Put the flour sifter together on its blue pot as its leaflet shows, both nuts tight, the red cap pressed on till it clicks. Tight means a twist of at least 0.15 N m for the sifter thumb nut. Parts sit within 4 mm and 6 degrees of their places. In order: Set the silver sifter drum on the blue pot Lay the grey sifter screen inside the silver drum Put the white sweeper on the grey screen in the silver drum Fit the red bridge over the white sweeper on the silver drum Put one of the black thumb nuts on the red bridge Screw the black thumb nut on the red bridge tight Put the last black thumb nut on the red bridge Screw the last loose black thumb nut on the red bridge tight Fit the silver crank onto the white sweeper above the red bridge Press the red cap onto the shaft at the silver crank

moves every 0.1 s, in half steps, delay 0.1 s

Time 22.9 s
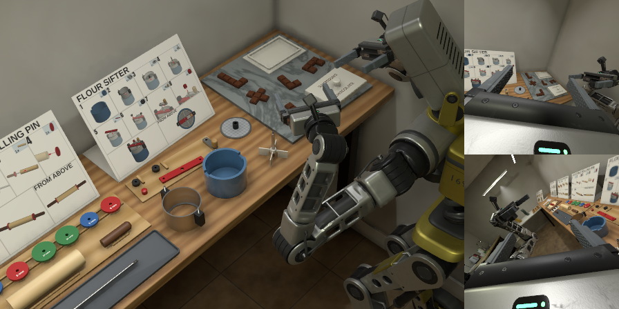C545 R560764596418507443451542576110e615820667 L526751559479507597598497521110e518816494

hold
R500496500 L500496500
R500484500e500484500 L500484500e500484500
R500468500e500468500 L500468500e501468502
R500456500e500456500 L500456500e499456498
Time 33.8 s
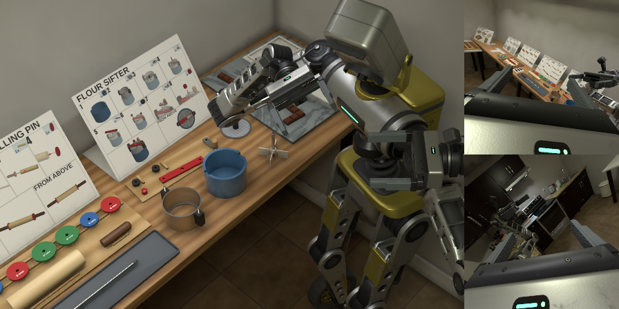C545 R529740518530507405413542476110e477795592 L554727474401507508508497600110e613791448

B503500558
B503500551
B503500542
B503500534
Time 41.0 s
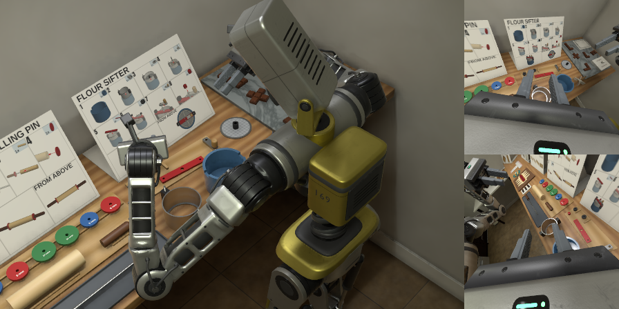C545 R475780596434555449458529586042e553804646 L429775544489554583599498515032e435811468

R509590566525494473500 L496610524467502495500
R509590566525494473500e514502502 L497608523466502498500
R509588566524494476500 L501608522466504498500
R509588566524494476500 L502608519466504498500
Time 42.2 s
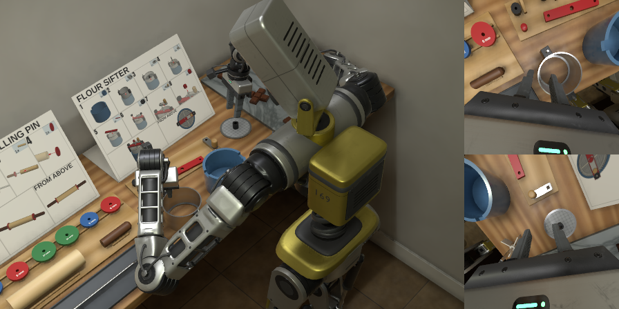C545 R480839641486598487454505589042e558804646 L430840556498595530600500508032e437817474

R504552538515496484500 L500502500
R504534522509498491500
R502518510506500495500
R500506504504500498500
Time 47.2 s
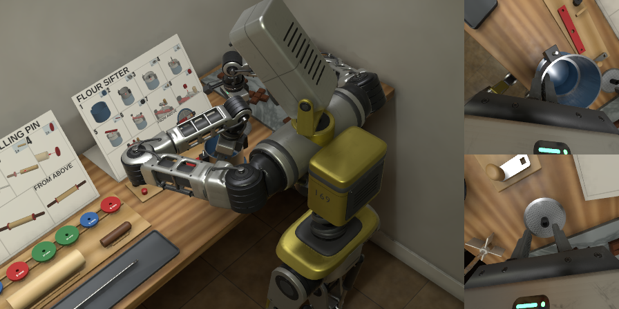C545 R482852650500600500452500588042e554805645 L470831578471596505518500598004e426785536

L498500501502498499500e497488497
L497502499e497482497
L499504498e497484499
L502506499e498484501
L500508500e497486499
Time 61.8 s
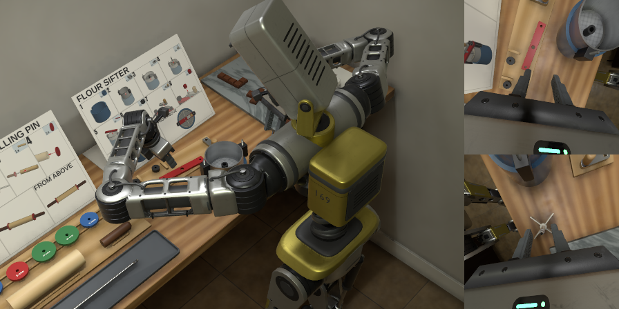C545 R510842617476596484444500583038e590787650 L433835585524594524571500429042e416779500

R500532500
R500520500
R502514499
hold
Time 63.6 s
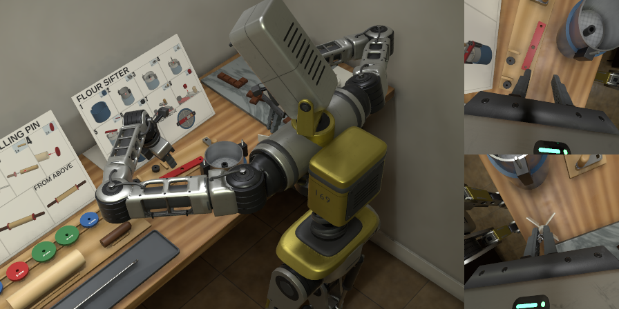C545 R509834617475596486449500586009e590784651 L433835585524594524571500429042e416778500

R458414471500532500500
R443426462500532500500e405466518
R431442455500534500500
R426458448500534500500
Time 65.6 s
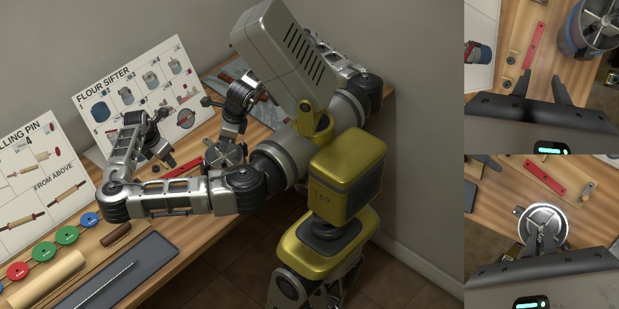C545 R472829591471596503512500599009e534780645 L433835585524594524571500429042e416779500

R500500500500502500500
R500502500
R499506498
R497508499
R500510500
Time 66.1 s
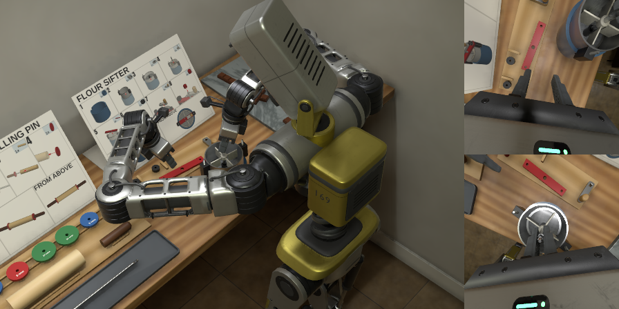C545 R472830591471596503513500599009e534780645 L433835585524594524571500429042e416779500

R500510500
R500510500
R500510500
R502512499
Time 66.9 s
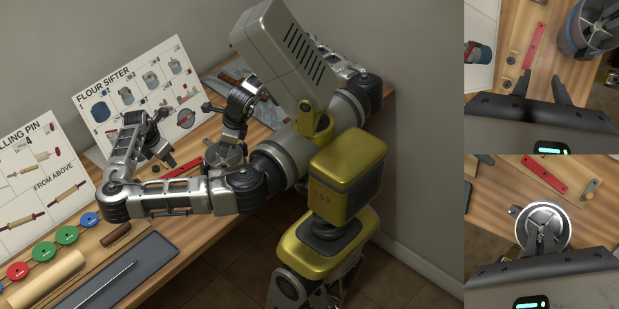C545 R472835591471596503513500599009e534783645 L433835585524594524571500429042e416779500

hold
hold
R501502502500500500519
hold
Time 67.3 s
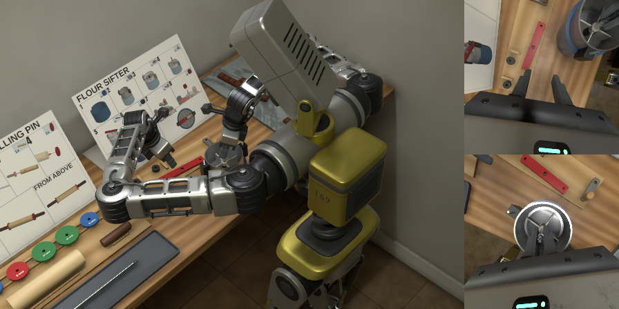C545 R472836591471596503513500599009e534784645 L433835585524594524571500429042e416779500

R500500500
hold
R500484500 L503508512500502500500
R500460500 L511524533500508500500
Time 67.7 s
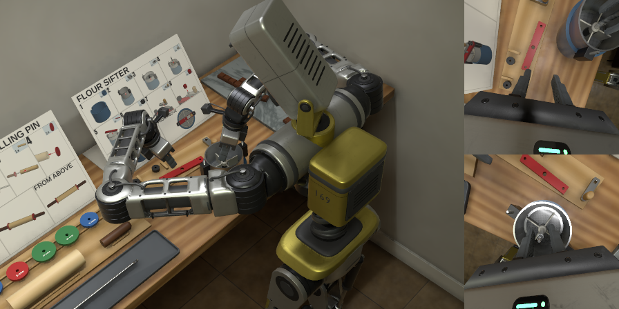C545 R472836591471596503513500599028e534784645 L433835585524594524571500429042e416779500

R500442500 L517542552500514500500
R500438500 L522554567499516503500
R504446514500506500508 L521558565499516503500
R516462539500514500500 L516552550501514502500
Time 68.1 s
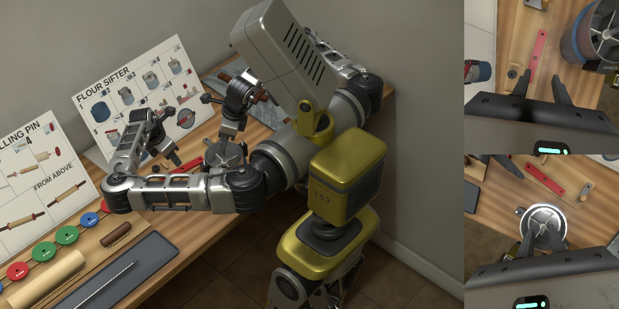C545 R472823591471596504514500599028e534777646 L437845598526594521563500422042e419785517

R525476563500520500500 L510538531501510502500
R534484583501526502500 L505524515
R539488594501528502500 L503512505500502500500
R541492598501530502500
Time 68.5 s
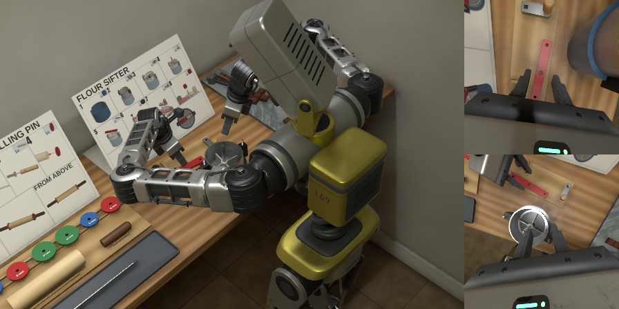C545 R478818604471595508528500596036e544775650 L439852604527594519558500418042e420787522

R539496599501530502500
R539498599503530501500e580494511
R541500598503530501500
R541502598503530503500
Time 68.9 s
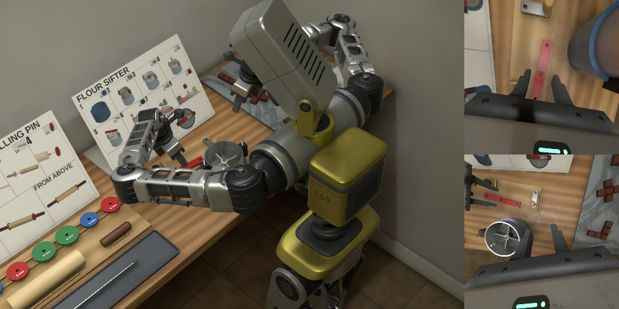C545 R486817626472595515549500587036e563775654 L439852604527594519557500418042e421788522

R541506598501528502500
R538506597501528502500
R536510587503526501500
R529512568503522501500
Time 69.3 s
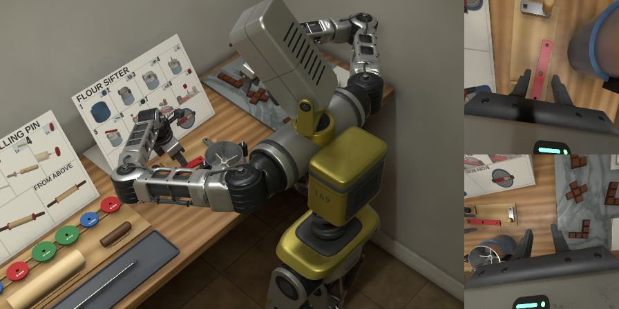C545 R495818648475594522567501574036e579775654 L439852604527594519557500418042e421788522

R519512546503516501500
R509510524502508499500
R504508509
R501504502500502500500
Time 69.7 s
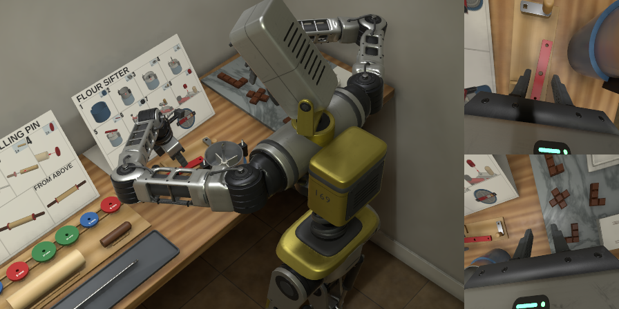C545 R500820659477594526575500566036e584776653 L439852604527594519557500418042e421788522

hold
hold
L500522500
L500540500
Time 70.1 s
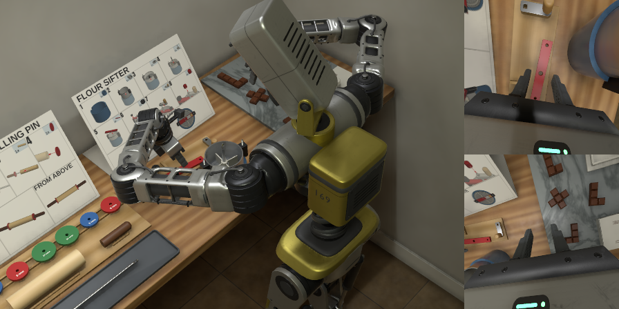C545 R500821659478594526576500565036e584777653 L439852604527594519557500418042e421788522

L500542500
L500534500
L500524500
L502514499
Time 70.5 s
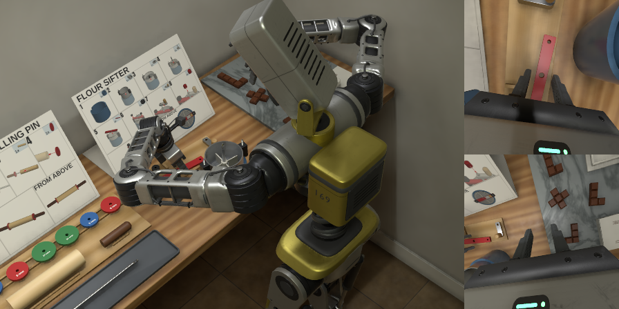C545 R500821659478594526576500565036e584777653 L439861604527594519557500418042e422792523

L500506500
L500502500
L500500500499500498500
hold
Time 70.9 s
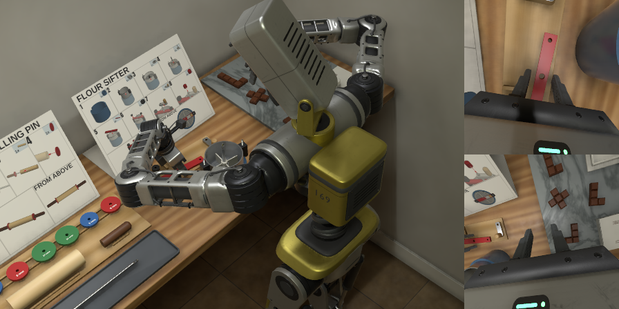C545 R500821659478594526576500565036e584777653 L439863604527594519557500418042e422793523

hold
L500500500500500500460
L500500500500500500460
L500500500500500500463
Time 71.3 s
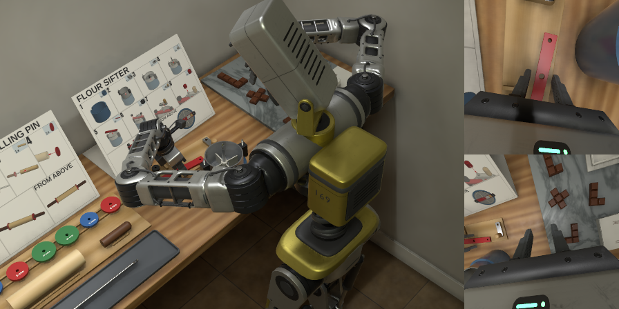C545 R500821659478594526576500565036e584777653 L439863604528594519557499418037e422793524

hold
L500496500
L500474500
L502448499
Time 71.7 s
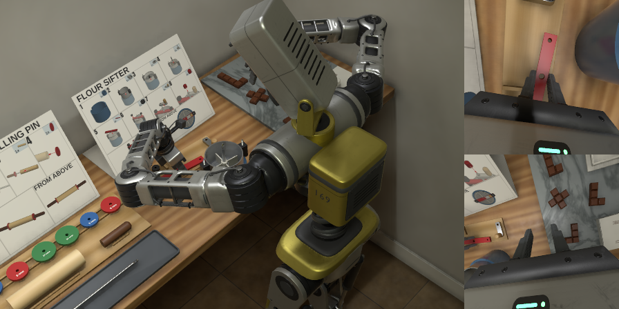C545 R500821659478594526576500565036e584777653 L439862604528594518557499418023e422793524

L509424496501502502500
L519410493
L530406488
L542410485499502498500
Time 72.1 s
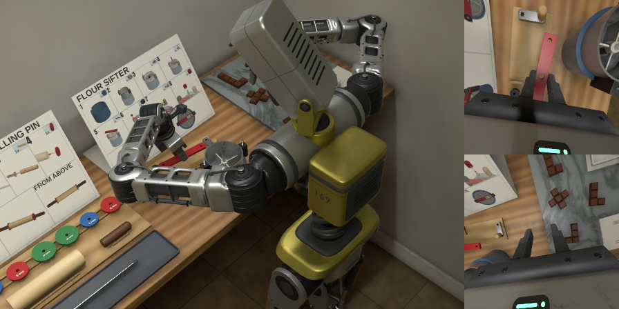C545 R500821659478594526576500565036e584777653 L442844603527594519557501418023e420786521

L551418481e493458490
L562426478500502500500e496456495
L572436474
L577446471
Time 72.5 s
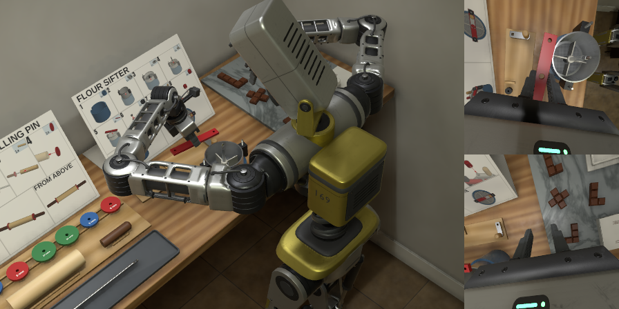C545 R500821659478594526576500565036e584777653 L455827598527594519555501417023e418776519

L573462473499502498500
L566476476
L551492481
L536502488500502500500
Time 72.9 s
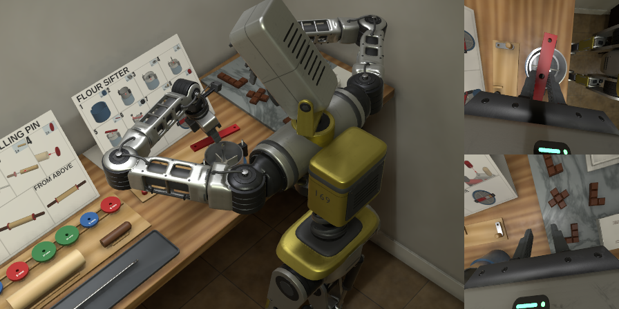C545 R500821659478594526576500565036e584777653 L470819592527594518555500416023e418771520

L521510493
L508512498
hold
L498502501
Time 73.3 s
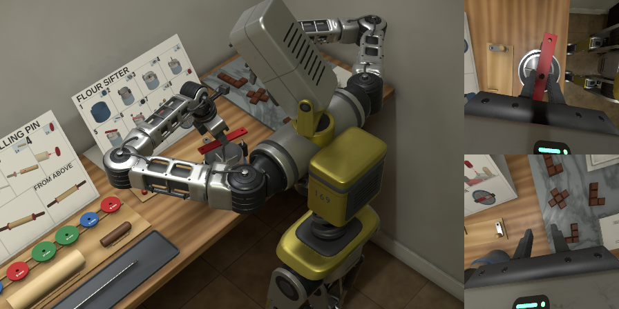C545 R500821659478594526576500565036e584777653 L474821591528594518554500416023e419772521

hold
hold
L499504498500496500500
L497506499500492500500
L498512501
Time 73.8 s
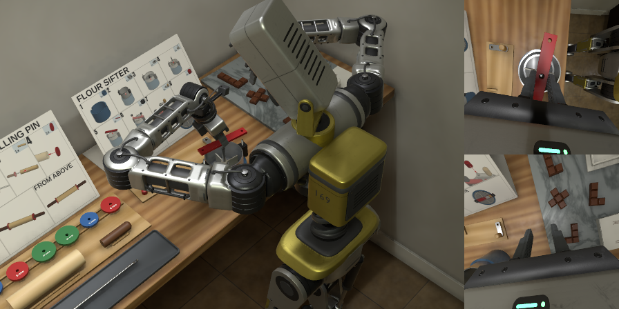C545 R500821659478594526576500565036e584777653 L473822591527594519556500417023e419772521

L500516500
L500518500
L500516500
L500512500
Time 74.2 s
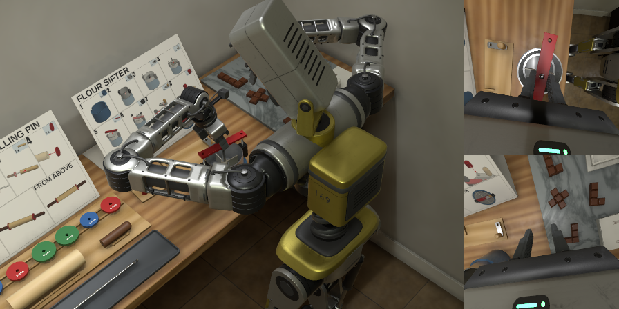C545 R500821659478594526576500565036e584777653 L473825591527594519557500418023e419774520

L500508500
hold
hold
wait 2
L500502500500502500500
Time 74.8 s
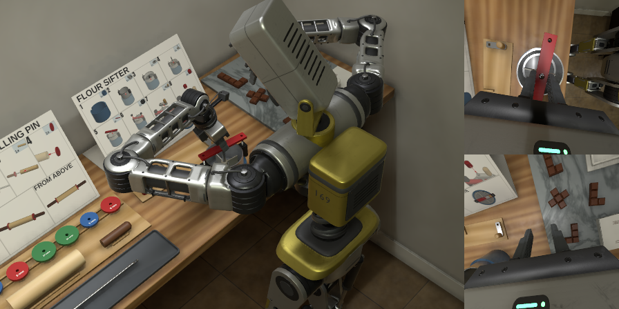C545 R500821659478594526576500565036e584777653 L473827591527594519557500418023e419775520

L500504500
L500508500
L500508500
L500508500
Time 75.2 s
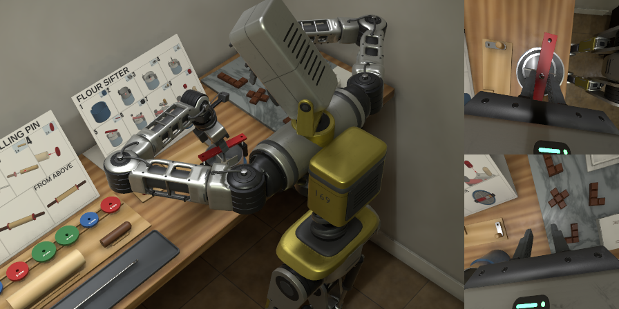C545 R500821659478594526576500565036e584777653 L473828591527594519556500417023e419775520

L500510500
L502516499
L500500500
hold
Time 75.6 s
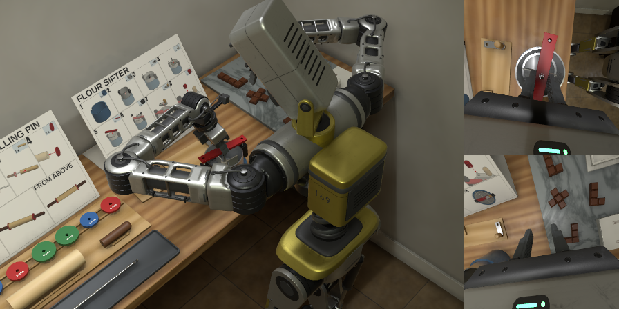C545 R500821659478594526576500565036e584777653 L473830591527594518556500417023e419776520

hold
hold
hold
hold
hold
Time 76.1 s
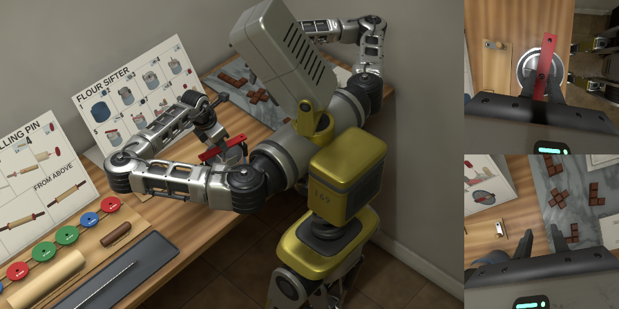C545 R500821659478594526576500565036e584777653 L473828591527594519556500417023e419776520

L500498500
hold
L500502500
L500506500
L502508499
L502508499
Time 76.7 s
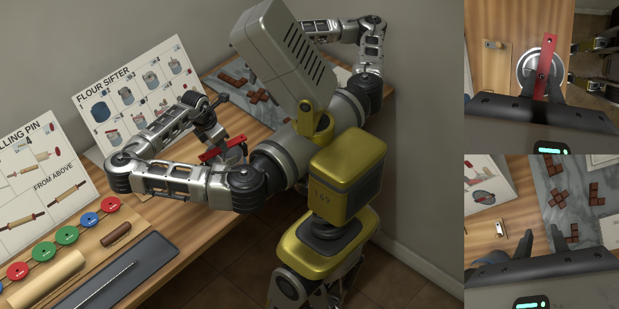C545 R500821659478594526576500565036e584777653 L473828591527594519556500417023e419776520

L502508499
L500508500
L500510500
L500510500
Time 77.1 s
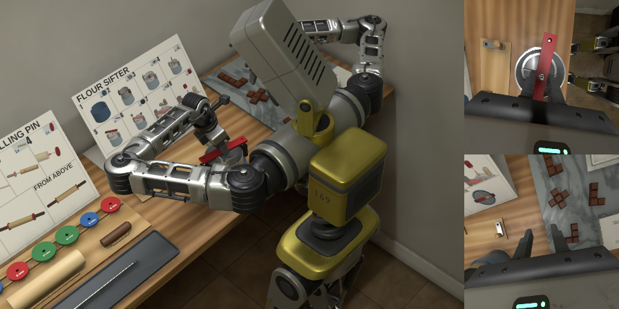C545 R500821659478594526576500565036e584777653 L474830591527594519556500417023e419777520

L500510500
L500510500
L500508500
L500508500
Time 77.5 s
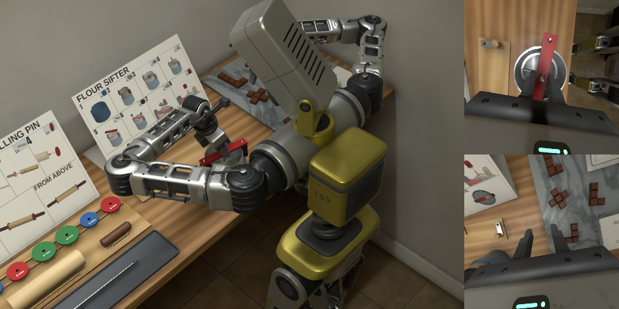C545 R500821659478594526576500565036e584777653 L474833591527594519556500417023e419778520

L500510500
L500508500
hold
L500502500498500501500
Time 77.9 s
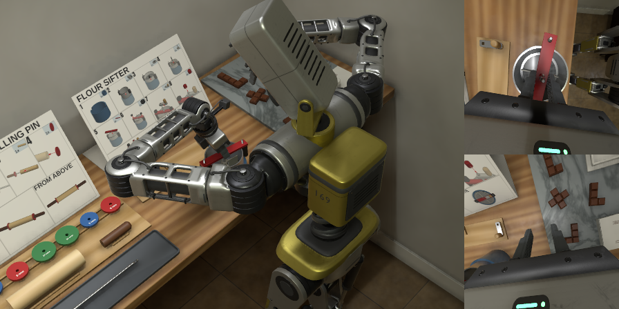C545 R500821659478594526576500565036e584777653 L474834591527594519556500417023e419779520

hold
hold
L500504500498500501515
hold
